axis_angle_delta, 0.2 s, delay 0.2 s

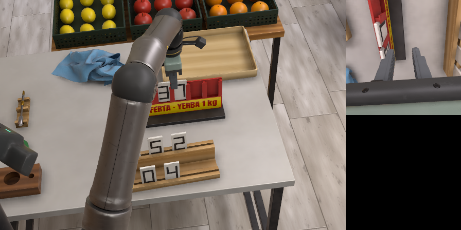R 569 -239 200, 1 -1 -100, -100 1 -1, 28. Camera -630 -139 1356, 68 -5 -74, -13 -99 -6

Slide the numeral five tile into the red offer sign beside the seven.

position: -9.2 4.6 0.0; rotation: 0.08 0.27 0.96 1.6
